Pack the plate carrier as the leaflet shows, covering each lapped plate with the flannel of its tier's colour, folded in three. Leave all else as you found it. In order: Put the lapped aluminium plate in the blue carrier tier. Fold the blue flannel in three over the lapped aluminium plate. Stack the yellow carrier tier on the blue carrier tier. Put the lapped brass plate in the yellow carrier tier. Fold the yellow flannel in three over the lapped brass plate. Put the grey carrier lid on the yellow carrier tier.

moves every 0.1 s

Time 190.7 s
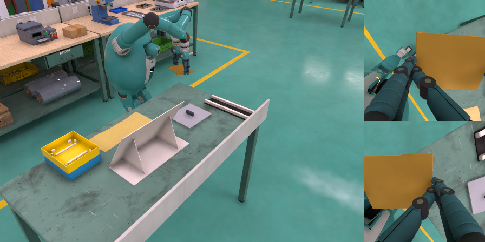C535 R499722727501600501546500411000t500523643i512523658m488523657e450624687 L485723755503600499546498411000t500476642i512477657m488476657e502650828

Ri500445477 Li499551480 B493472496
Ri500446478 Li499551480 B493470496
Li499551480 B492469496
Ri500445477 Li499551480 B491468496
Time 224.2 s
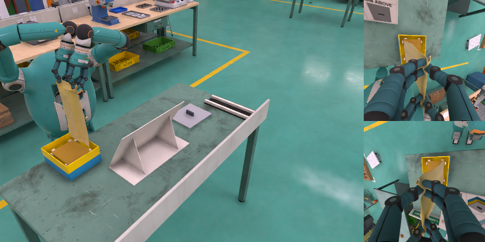C535 R355656557475591466556542571000t500491645i512504646m488504647e300606550 L377654539474591467443458429000t500508646i512496647m488496648e416632622

hold
hold
hold
hold
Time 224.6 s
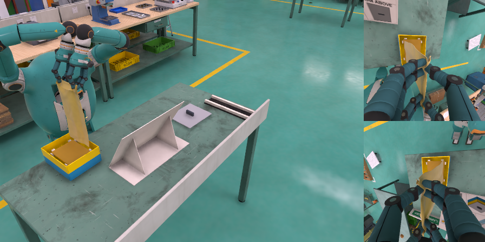C535 R355656557475591466556542571000t500491645i512504646m488504647e300606550 L377654539474591467443458429000t500508646i512496647m488496648e416632622

hold
hold
R499508496 L501508496
R497516493 L499516492
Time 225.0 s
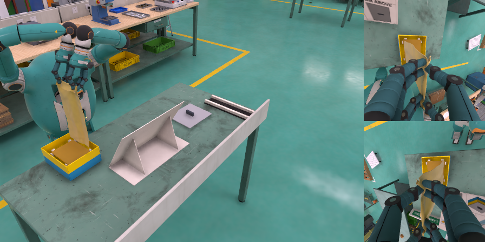C535 R355658556475591466556542571000t500491645i512504646m488504647e300606550 L377656539474591467443458429000t500508646i512496647m488496648e416633622

R493519488 L496518487
R489517484501500499500 L492516484501499499500
R485515481502501498500e481505484 L488514482502499498500
R483515480502501498500e478505484 L486514480
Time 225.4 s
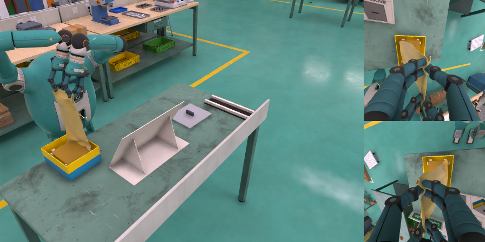C535 R350664549476592468557540572000t500491645i512504646m488504647e295608544 L373662532475592469443460428000t500508646i512496647m488496648e413635617

R483515480502500499500e478507483 L485515479502500498500
R484517479502500499500e479509482 L485516478502500498500
R483522477503500498500e478512481 L485521477502499498500
R483526476503501498500 L485526477502499498500
